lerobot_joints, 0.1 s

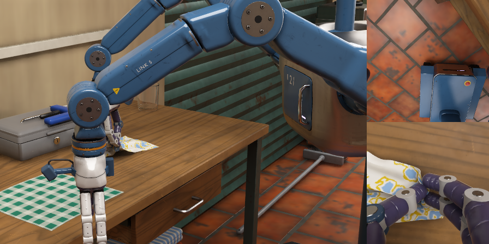R joints 132 17 84 -9 -56 -63, 561 -314 48, -15 10 -98, 55 83 0, 0, tips 0 -9 145, 12 2 146, -12 2 146. L joints 125 0 66 0 -57 90, 660 225 70, 0 0 -100, 0 -100 0, 126, tips 0 75 145, 12 -74 147, -12 -74 147. Torso joints 616. Camera 717 1200 567, -21 -93 -29, -98 22 1
{"right_j1.pos": 132.0, "right_j2.pos": 16.8, "right_j3.pos": 83.8, "right_j4.pos": -8.8, "right_j5.pos": -55.6, "right_j6.pos": -63.0, "right_grip.pos": 0, "right_thumb_x.pos": 0.0, "right_thumb_y.pos": -9.4, "right_thumb_z.pos": 144.9, "right_index_x.pos": 11.5, "right_index_y.pos": 2.2, "right_index_z.pos": 146.0, "right_middle_x.pos": -11.5, "right_middle_y.pos": 2.5, "right_middle_z.pos": 146.4, "left_j1.pos": 124.8, "left_j2.pos": 0.0, "left_j3.pos": 66.2, "left_j4.pos": 0.0, "left_j5.pos": -57.4, "left_j6.pos": 90.1, "left_grip.pos": 100, "left_thumb_x.pos": 0.0, "left_thumb_y.pos": 75.2, "left_thumb_z.pos": 145.4, "left_index_x.pos": 11.5, "left_index_y.pos": -74.1, "left_index_z.pos": 146.5, "left_middle_x.pos": -11.5, "left_middle_y.pos": -74.1, "left_middle_z.pos": 146.5, "t1.pos": 615.5}

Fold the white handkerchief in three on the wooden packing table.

{"right_j1.pos": 132.0, "right_j2.pos": 16.8, "right_j3.pos": 83.8, "right_j4.pos": -8.8, "right_j5.pos": -55.4, "right_j6.pos": -63.0, "right_grip.pos": 0, "right_thumb_x.pos": 0.0, "right_thumb_y.pos": -2.9, "right_thumb_z.pos": 142.3, "right_index_x.pos": 11.5, "right_index_y.pos": -2.7, "right_index_z.pos": 143.8, "right_middle_x.pos": -11.5, "right_middle_y.pos": -3.1, "right_middle_z.pos": 143.8, "left_j1.pos": 124.6, "left_j2.pos": 0.0, "left_j3.pos": 66.0, "left_j4.pos": 0.0, "left_j5.pos": -57.5, "left_j6.pos": 90.1, "left_grip.pos": 100, "left_thumb_x.pos": 0.0, "left_thumb_y.pos": 75.2, "left_thumb_z.pos": 145.4, "left_index_x.pos": 11.5, "left_index_y.pos": -74.1, "left_index_z.pos": 146.5, "left_middle_x.pos": -11.5, "left_middle_y.pos": -74.1, "left_middle_z.pos": 146.5, "t1.pos": 615.5}
